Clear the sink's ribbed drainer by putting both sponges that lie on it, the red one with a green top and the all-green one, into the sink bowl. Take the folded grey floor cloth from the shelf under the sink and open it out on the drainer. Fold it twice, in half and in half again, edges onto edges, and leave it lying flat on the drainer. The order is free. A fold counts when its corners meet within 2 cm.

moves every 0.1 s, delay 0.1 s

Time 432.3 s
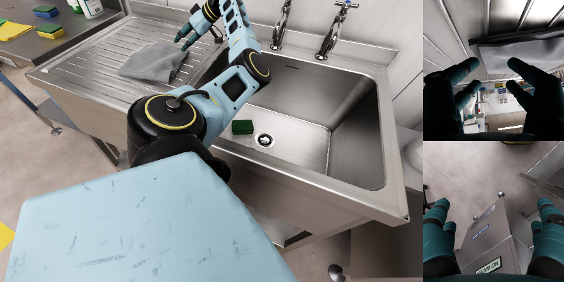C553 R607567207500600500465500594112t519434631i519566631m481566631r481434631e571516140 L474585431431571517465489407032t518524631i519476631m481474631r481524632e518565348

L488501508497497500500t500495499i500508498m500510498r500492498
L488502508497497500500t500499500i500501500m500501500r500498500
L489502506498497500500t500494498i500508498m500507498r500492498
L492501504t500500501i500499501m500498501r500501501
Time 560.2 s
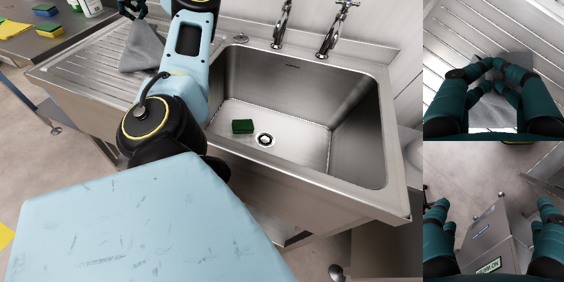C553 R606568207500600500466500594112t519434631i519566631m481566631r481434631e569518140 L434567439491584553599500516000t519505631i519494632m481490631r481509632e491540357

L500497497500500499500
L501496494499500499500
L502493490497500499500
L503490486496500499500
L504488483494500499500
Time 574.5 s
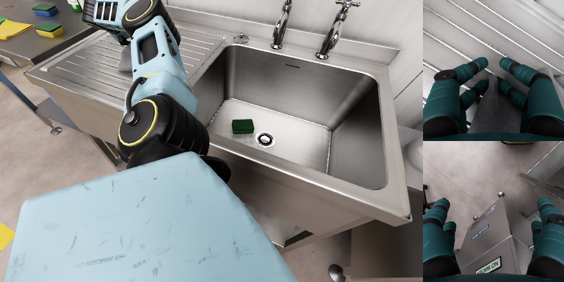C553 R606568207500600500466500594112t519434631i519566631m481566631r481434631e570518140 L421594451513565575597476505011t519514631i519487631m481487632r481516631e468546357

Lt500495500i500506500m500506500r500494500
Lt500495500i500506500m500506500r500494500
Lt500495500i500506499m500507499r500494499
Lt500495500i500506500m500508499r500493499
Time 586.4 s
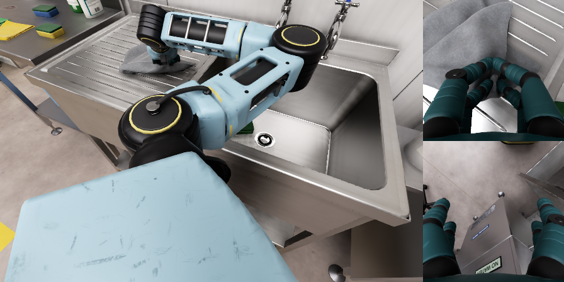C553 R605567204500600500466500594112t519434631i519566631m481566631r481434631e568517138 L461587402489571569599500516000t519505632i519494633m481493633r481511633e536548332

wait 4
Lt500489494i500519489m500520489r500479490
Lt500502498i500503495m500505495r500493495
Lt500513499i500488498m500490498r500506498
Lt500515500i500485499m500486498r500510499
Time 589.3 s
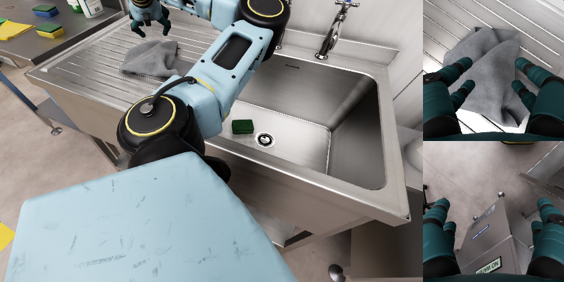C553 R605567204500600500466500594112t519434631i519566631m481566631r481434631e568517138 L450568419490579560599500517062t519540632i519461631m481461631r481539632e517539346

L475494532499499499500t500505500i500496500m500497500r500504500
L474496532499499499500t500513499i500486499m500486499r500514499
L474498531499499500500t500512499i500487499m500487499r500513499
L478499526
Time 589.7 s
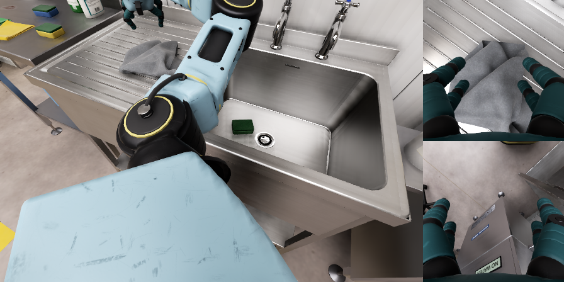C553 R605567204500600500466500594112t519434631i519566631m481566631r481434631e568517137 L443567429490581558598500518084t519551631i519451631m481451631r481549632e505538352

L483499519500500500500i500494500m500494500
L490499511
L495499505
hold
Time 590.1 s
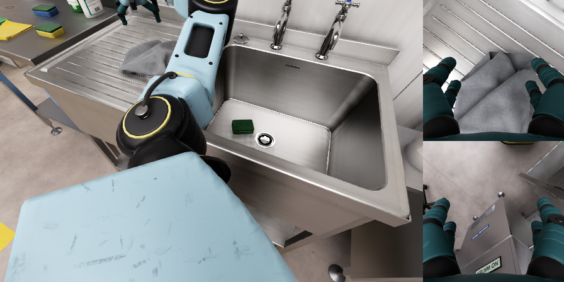C553 R606568207500600500466500594112t519434631i519566631m481566631r481434631e569518140 L437568438489582557598500519099t519558631i519442631m481442631r481557631e498540356

hold
hold
hold
L502501500
L507503501501500500500
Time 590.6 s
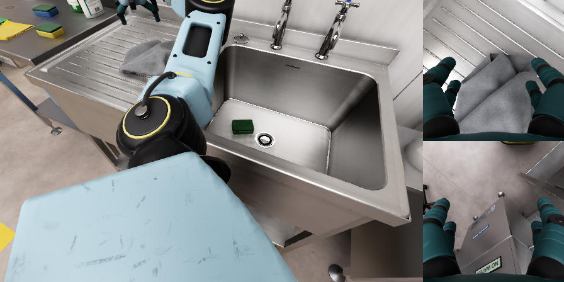C553 R606568207500600500466500594112t519434631i519566631m481566631r481434631e569518140 L437568438489581557598500519099t519558631i519442631m481442631r481557631e498540356

L514507503502500500500
L521511505503501501500
L526514507503501501500
L529516508504502501500
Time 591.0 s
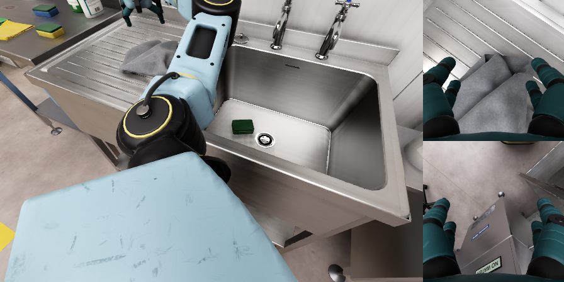C553 R606568207500600500466500594112t519434631i519566631m481566631r481434631e569518140 L442571440489580560598500518099t519558631i519442631m481442631r481557631e503541355

L530516508
L528515507504502501500
L523512506
L517509504
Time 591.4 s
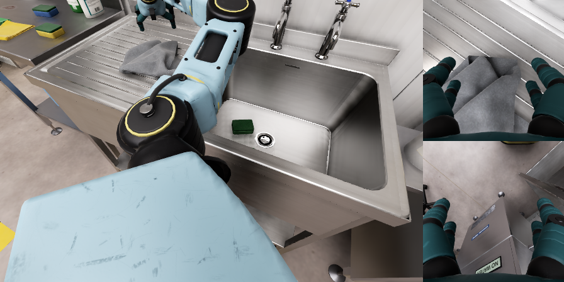C553 R606568207500600500466500594112t519434631i519566631m481566631r481434631e569518140 L451576443489577563599500516099t519558631i519442631m481442631r481557631e509544353

hold
hold
hold
hold
L501500500501501500500t500499500i500501500m500501500r500498500
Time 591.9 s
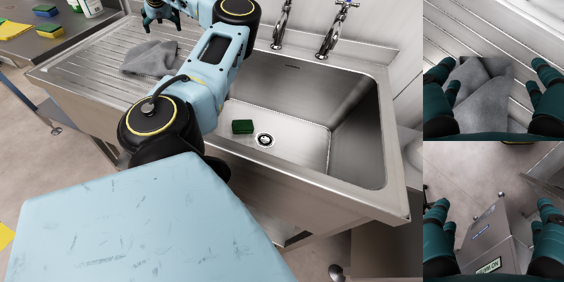C553 R606568207500600500466500594112t519434631i519566631m481566631r481434631e569518140 L454578444489577563599500516099t519558631i519442631m481442631r481557631e510544353

L502501501501502500500t500495501i500507501m500507501r500493501
L504504504502503500500t500495500i500505500m500505500r500495500
L506507506502505500500t500490500i500510500m500510500r500490500
L508509508503506500500t500494500i500509500m500503500r500496500
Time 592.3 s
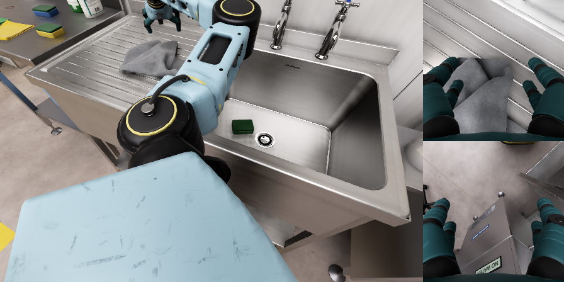C553 R605567204500600500466500594112t519434631i519566631m481566631r481434631e568517137 L456578443492576565599500513087t519552631i519448631m481448631r481551631e511543350

L509510508503507500500t500491500i500508500m500508500r500491500
L509510509503507500500t500498500i500501500m500502500r500497500
L509511509503508500500t500495500i500507500m500509500r500491500
L509511509503508499500t500491500i500509500m500508500r500492500
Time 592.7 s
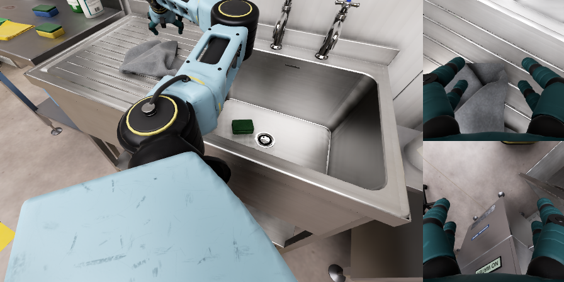C553 R606568207500600500466500594112t519434631i519566631m481566631r481434631e569518140 L458583448496574567600500506074t519545631i519455631m481454632r481544631e510546353

L509512508503508499500t500488500i500511500m500511500r500489500
L507512507t500499500i500502500m500502500r500497500
L505513505502504500500t500494499i500511499m500511499r500488499
L503513503t500497500i500504500m500504500r500497500
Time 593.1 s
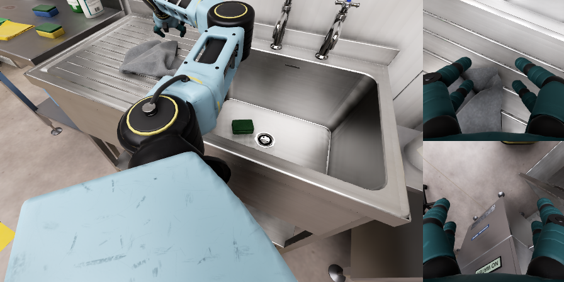C553 R606568207500600500466500594112t519434631i519566631m481566631r481434631e569518140 L461587451501572569600499499056t519537631i519464631m481463631r481535631e508547354

L501514501t500499500i500501500m500501500r500499500
L500514500t500499500i500499500m500501500r500501500
L500513500m500501500r500501500
L500510500
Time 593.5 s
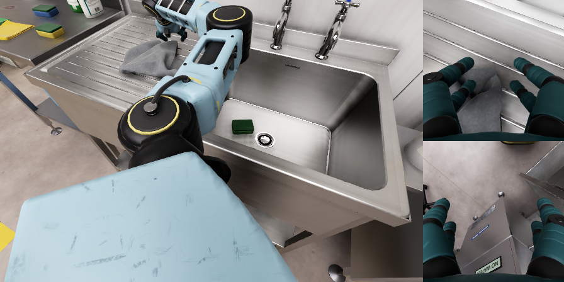C553 R605567204500600500466500594112t519434631i519566631m481566631r481434631e568517137 L462590450502572570600500497051t519534631i519467631m481466631r481533631e508547351

L500507500
L500504499
hold
hold
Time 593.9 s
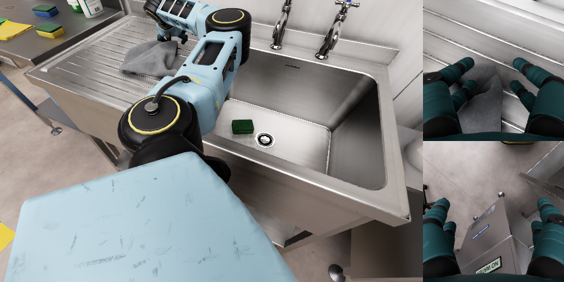C554 R606568204500600500466500594112t519434631i519566631m481566631r481434631e569518137 L462593449502572570600500498050t519533631i519467631m481467631r481533631e508549351

hold
L499499498
L498499497t500495500i500505500m500505500r500495500
hold
Lt500495500i500505500m500505500r500495500
Lt500495500i500506500m500506500r500495500
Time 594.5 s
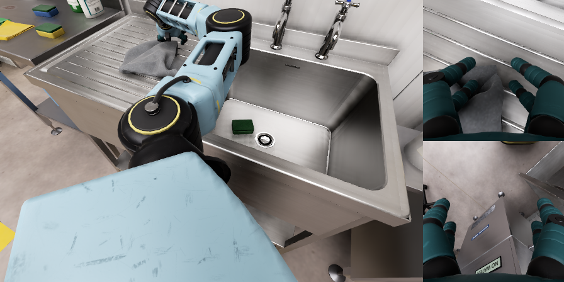C553 R606568207500600500466500594112t519434631i519566631m481566631r481434631e569518140 L461594451502572570600500498042t519529631i519470631m481470631r481529631e508550354

Lt500495500i500506500m500506500r500495500
Lt500495500i500506500m500506500r500495500
Lt500495500i500506500m500506500r500495500
Lt500495500i500506500m500506500r500495500
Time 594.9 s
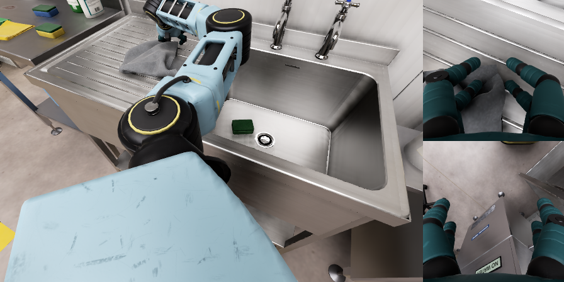C553 R606568207500600500466500594112t519434631i519566631m481566631r481434631e569518140 L461594451502572570600500498030t519523631i519477631m481477631r481524631e508550354

Lt500495500i500506500m500506500r500495500
Lt500495500i500506500m500506500r500495500
Lt500495500i500506500m500506500r500495500
Lt500495500i500506500m500506500r500495500
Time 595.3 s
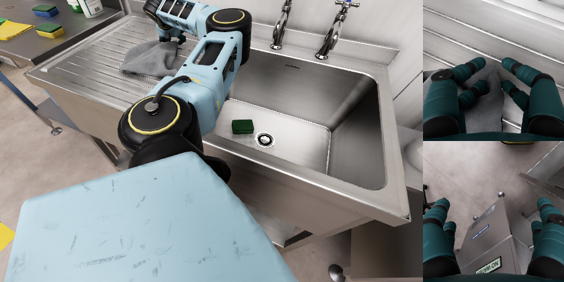C553 R606568207500600500466500594112t519434631i519566631m481566631r481434631e569518140 L461594451502572570600500498017t519517631i519484631m481484631r481518631e508550354

Lt500495500i500506500m500506500r500495500
Lt500495500i500506500m500506500r500495500
Lt500495500i500506500m500506500r500495500
Lt500495500i500506500m500506500r500495500
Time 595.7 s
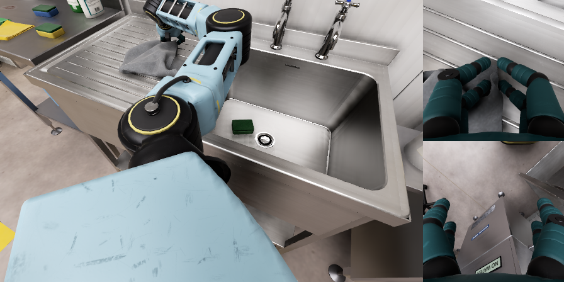C553 R606568207500600500466500594112t519434631i519566631m481566631r481434631e569518140 L461594451502572570600500498004t519510631i519490631m481490632r481513631e508550354

L500498499t500495500i500506500m500506500r500494500
L500497499t500495500i500506499m500507499r500494499
L499494498t500494500i500506499m500508499r500492499
L498490497t500493499m500504498r500496498
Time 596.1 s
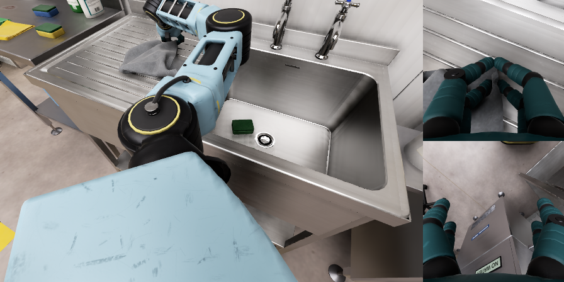C553 R606568207500600500466500594112t519434631i519566631m481566631r481434631e569518140 L461594451502572570600500498000t519507632i519494632m481493633r481512633e508549354

L497485496500499500500t500495498i500508497m500509496r500491497
L496482495t500491495i500516493m500517492r500483493
L495480494t500487492i500523488m500523488r500477489
L494477493t500485492i500525486m500526486r500474487
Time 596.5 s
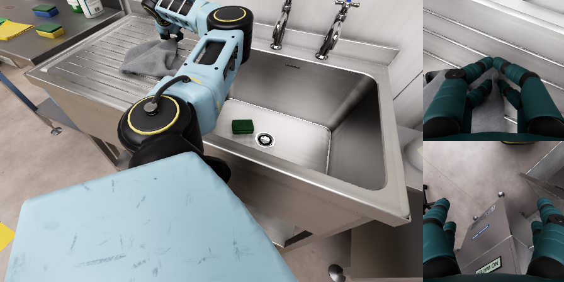C554 R606568204500600500466500594112t519434631i519566631m481566631r481434631e569518137 L461589447501572570600500498000t519505632i519494633m481494633r481511633e509547350

L492475490
L490473487m500525486
L487472484
L486472482
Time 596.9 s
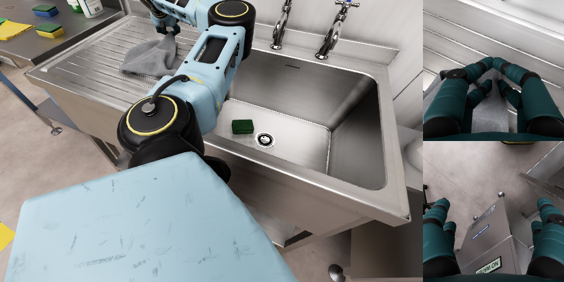C554 R606568204500600500466500594112t519434631i519566631m481566631r481434631e569517137 L458581444501572570600500498000t519505631i519494633m481494633r481511633e509544350

L485473480
L483475479498499500500
L481477478497499500500
L479481476494498500500
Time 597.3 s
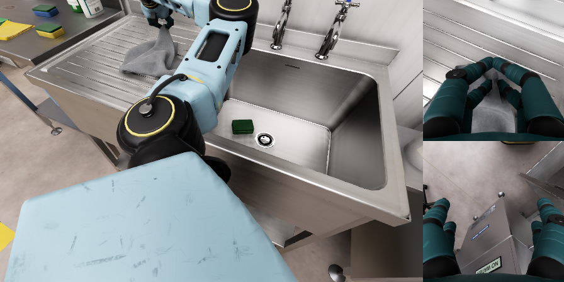C553 R606568207500600500466500594112t519434631i519566631m481566631r481434631e569518140 L453574442501572569600500499000t519505631i519494633m481494633r481511633e509542353

L478484475493498500500
L478487475492498500500
L478489477492498500500
L482491481493498500500
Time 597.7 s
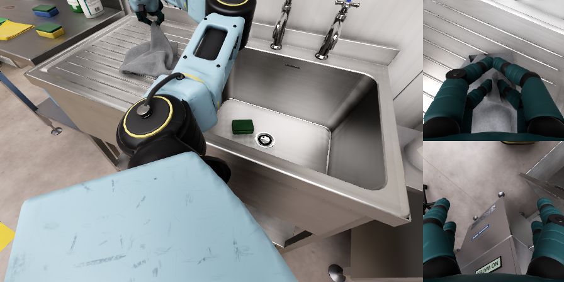C553 R606568207500600500466500594112t519434631i519566631m481566631r481434631e569518140 L447569434500577564600500501000t519505631i519494633m481494633r481511633e506540354

L487494486495499500500
L492496491
L496498495498500500500
hold
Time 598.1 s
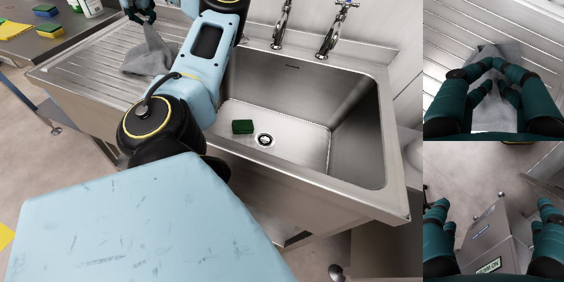C553 R606568207500600500466500594112t519434631i519566631m481566631r481434631e569518140 L443567430499580559600500502000t519505631i519494633m481494633r481511633e504539354

hold
hold
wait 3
L498500495
L495501491499499500500
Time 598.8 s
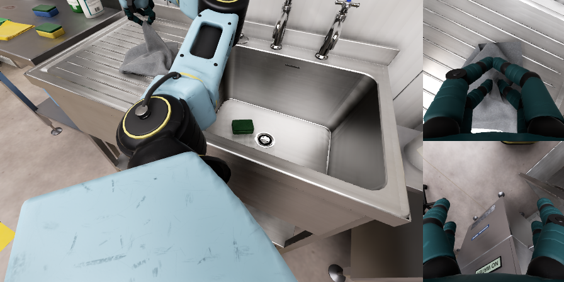C553 R606568207500600500466500594112t519434631i519566631m481566631r481434631e569518140 L443568430499581559600500502000t519505631i519494633m481494633r481511633e504539354

L491503484498499500500
L487505478497499500500
L484507472496498500500
L483509470496498500500
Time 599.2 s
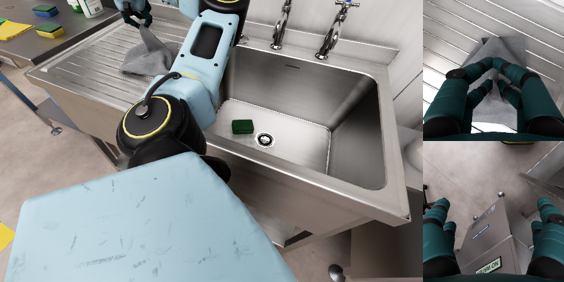C553 R606568207500600500466500594112t519434631i519566631m481566631r481434631e569518140 L439569424498582557600500503000t519505631i519494633m481494633r481511633e504539354

L483511469496498500500
L484512470
L485514472498499500500
L486516474
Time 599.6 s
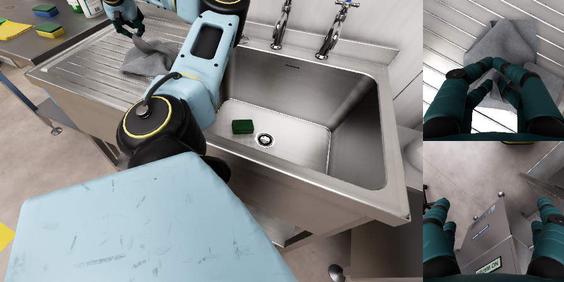C553 R606568207500600500466500594112t519434631i519566631m481566631r481434631e569518140 L434573415497584554600500505000t519505631i519494633m481494633r481511633e504540354

L487518476
L488519477
L489519478
L490520480
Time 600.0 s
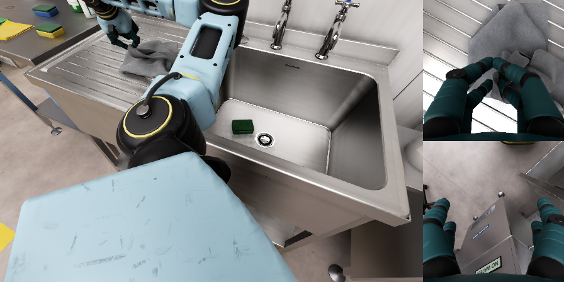C553 R606568207500600500466500594112t519434631i519566631m481566631r481434631e569518140 L431579408497584554600500505000t519505631i519494633m481494633r481511633e504540354

L492519484499500500500
L494518488
L496517491
L497516493
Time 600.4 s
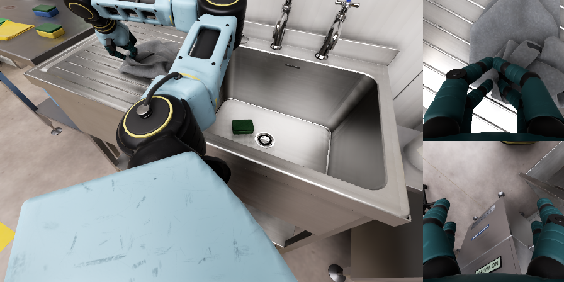C553 R606568207500600500466500594112t519434631i519566631m481566631r481434631e569518140 L429585404497585553600500505000t519505631i519494633m481494633r481511633e504541355

L498513495
L498509496
hold
hold
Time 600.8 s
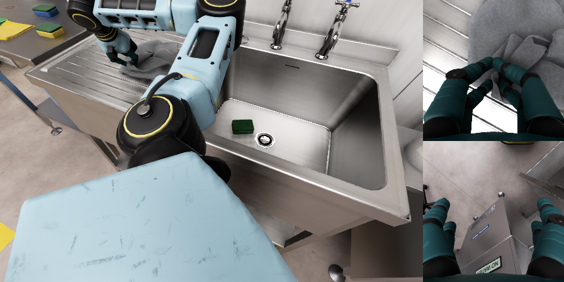C553 R606568207500600500466500594112t519434631i519566631m481566631r481434631e569518140 L428589403497585553600500505000t519505631i519494633m481494633r481511633e504542355

hold
L499500499
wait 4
Lt500490494i500519489m500519489r500480489
Lt500503498i500502495m500503495r500494495
Lt500515500i500486498m500487498r500509498
Lt500517500i500482499m500483499r500512499
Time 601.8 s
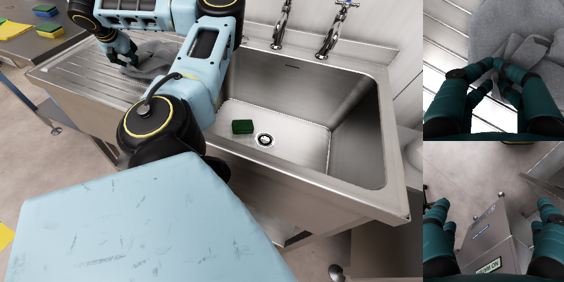C553 R606568207500600500466500594112t519434631i519566631m481566631r481434631e569518140 L428589403497585553600500505000t519507630i519494631m481493632r481511631e503542355

Lm500482500r500514500
Lm500491500r500511500
Lm500497500r500508500
hold
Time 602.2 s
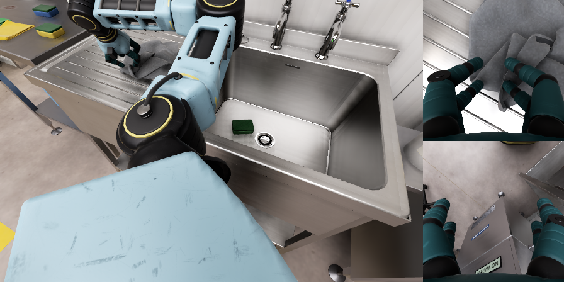C553 R606568207500600500466500594112t519434631i519566631m481566631r481434631e569518140 L428589403497585553600500505029t519523631i519478631m481476631r481524631e504542355

L500498499
L500495499r500501500
L500489499
L500483500r500499500
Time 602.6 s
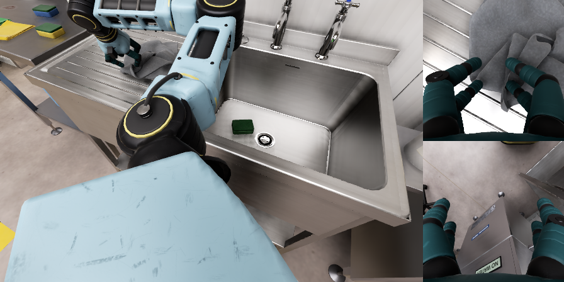C553 R606568207500600500466500594112t519434631i519566631m481566631r481434631e569518140 L428588403497585553600500505030t519523631i519477631m481476631r481527631e504542355

L500477501r500497500
L501474502t500503500i500497500m500497500r500499500
L502473507501499499500
L504474513502498499500t500503500i500497500r500501500
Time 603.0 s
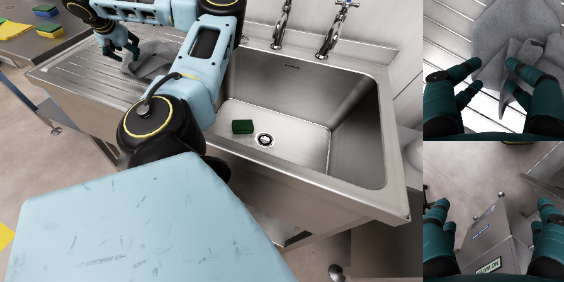C553 R606568207500600500466500594112t519434631i519566631m481566631r481434631e569518140 L429582404497585553600500505033t519525631i519475631m481475631r481526631e503540355

L507477522503497500500t500507500i500493500m500494500r500506500
L510481529504497500500t500503500i500497500m500498500r500503500
L512484534504496500500t500509500i500490500m500490500r500510500
L514488537505496500500t500502500i500497500m500497500r500503500
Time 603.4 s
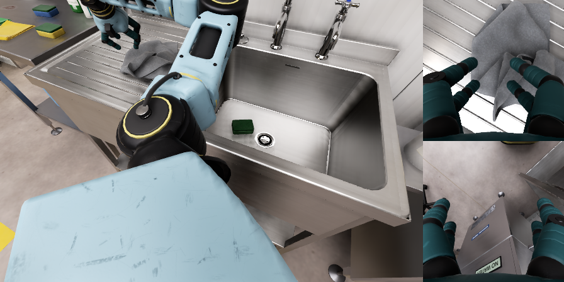C553 R606568207500600500466500594112t519434631i519566631m481566631r481434631e569518140 L431575411496583555600500508043t519530631i519471631m481471631r481529631e504540354

L513491538505496501500t500510500i500489500m500489500r500511500
L513494540505497501500t500502500i500498500m500497500r500503500
L513498541505497501500t500511500i500489500m500488500r500512500
L513501542505498500500t500502500i500498500m500497500r500503500
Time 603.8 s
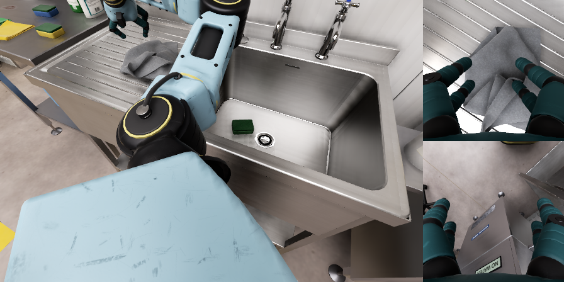C553 R606568207500600500466500594112t519434631i519566631m481566631r481434631e569518140 L435572423493581558599500512058t519537631i519463631m481463631r481537631e504540354

L512504541506498500500t500512500i500487500m500488500r500512500
L511505539505498500500i500490500
L509505532505498501500r500508500
L507503524
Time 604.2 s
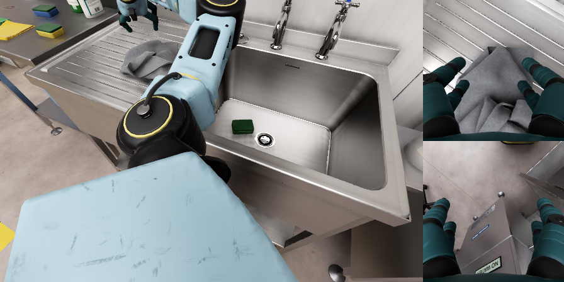C553 R606568207500600500466500594112t519434631i519566631m481566631r481434631e569518140 L439573436491578561599499515081t519549631i519452631m481452632r481548631e502542355

L504502514
hold
hold
hold
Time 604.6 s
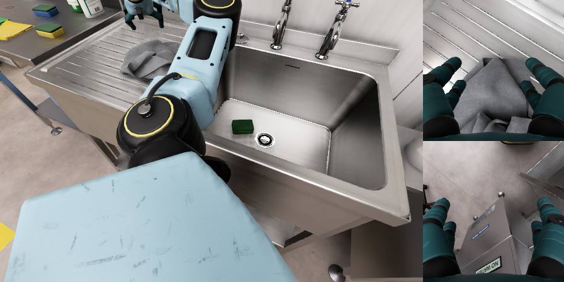C554 R606568204500600500466500594112t519434631i519566631m481566631r481434631e569518137 L440574438490577563599500516084t519550631i519450631m481450631r481550631e501542352

hold
L500500500501499500500t500499500i500502500m500501500r500498500
L500502502t500495501i500508501m500508501r500492501
L500506506502497500500t500495500i500504500m500504500r500495500
L501509509503496500500t500491500i500509500m500508500r500491500
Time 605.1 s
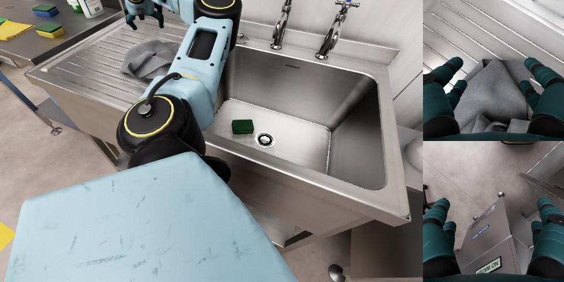C553 R606568207500600500466500594112t519434631i519566631m481566631r481434631e569518140 L440575443489576564599500517076t519547632i519454632m481455632r481545632e501543356

L501511511504494501500t500497499i500503499m500502499r500497499
L502512512504494501500t500492500i500508500m500508500r500491500
L502513513504494501500t500498500i500503500m500502500r500497500
L502513513504494501500t500493500i500509500m500509500r500490500
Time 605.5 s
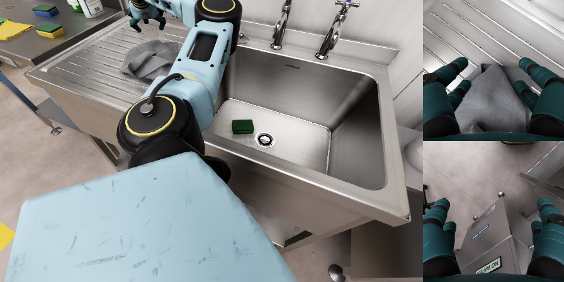C553 R606568207500600500466500594112t519434631i519566631m481566631r481434631e569518140 L441579447485574566597500523062t519539631i519461631m481460632r481538631e502545356

L502513514504493501500t500491500i500509500m500509500r500491500
L502513513504493501500t500488500i500512500m500511500r500488500
L502513512504494501500t500490500i500507500m500511500r500495500
L502513509504495501500t500495500i500506500m500506500r500494500
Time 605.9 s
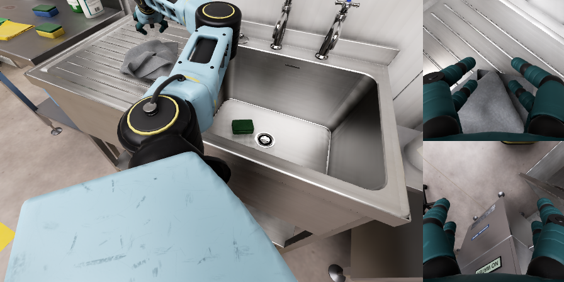C553 R606568207500600500466500594112t519434631i519566631m481566631r481434631e569518140 L442584451479571567595500530040t519528631i519471631m481471632r481528631e502548356

L501512507i500503499m500503499r500497499
L501512504t500494499i500510498m500509498r500489498
L500511503t500496499i500505499m500506499r500496499
L500511502t500499500i500500501m500501500r500501500
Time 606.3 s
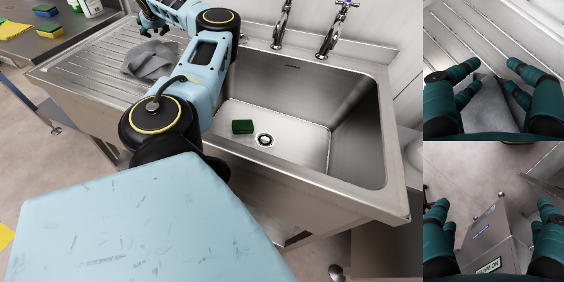C554 R606568204500600500466500594112t519434631i519566631m481566631r481434631e569518137 L442587450477569569595500532028t519522631i519478630m481479630r481521630e502550352

L500510501t500502501i500497501m500497501
L500510501r500503501
L500510500t500501500m500498500
L500509500
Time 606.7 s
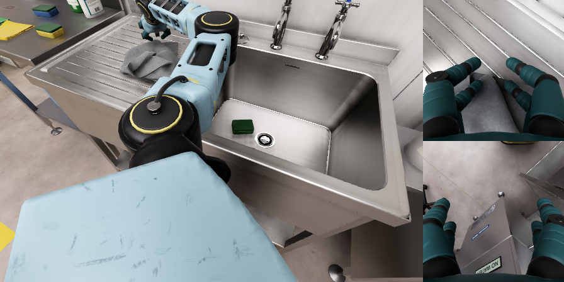C553 R606568207500600500466500594112t519434631i519566631m481566631r481434631e569518140 L442591454477569569595500532032t519524632i519476631m481476631r481525631e502552356

L500508500
L500505500
hold
hold
